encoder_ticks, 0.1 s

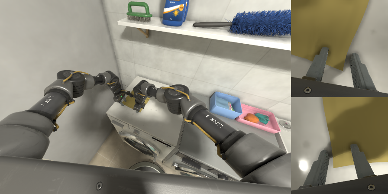R joints 72 -20 -111 37 -57 0 77, 565 106 316, 11 14 -98, 95 -30 7, 39. L joints 77 21 -113 55 -54 12 21, 624 245 315, 2 -15 -99, -95 30 -7, 39. Torso joints 864. Base. Head 5 50. Camera 127 7 1006, 64 6 -77, 9 -100 0
2870,1823,786,2467,1394,2045,2926,39,2929,2284,761,2672,1433,2179,2287,39,864,0,0,2048,2106,2616

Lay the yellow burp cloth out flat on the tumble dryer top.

2868,1822,785,2463,1395,2046,2924,36,2928,2282,761,2666,1433,2182,2286,36,864,0,0,2048,2106,2616
